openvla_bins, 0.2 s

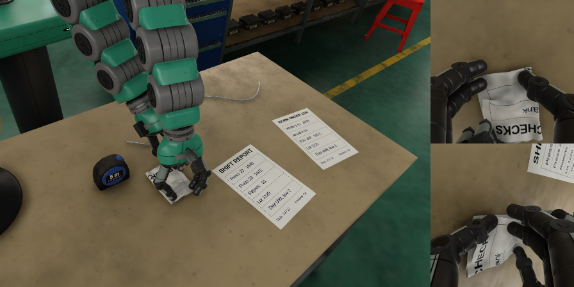R -87 45 765, 45 82 35, 74 -12 -67, 9, tips 0 -14 145, 12 13 146, -12 13 147. L -69 102 718, 1 82 57, -88 28 -38, 34, tips 0 26 145, 12 -25 147, -12 -25 147. Camera 602, 14 -70 -70

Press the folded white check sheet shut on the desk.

128 127 127 128 128 128 44 128 128 128 128 128 128 128 128 128 128 128 128 128 128 128 79 128 128 128 128 128 128 128 128 128
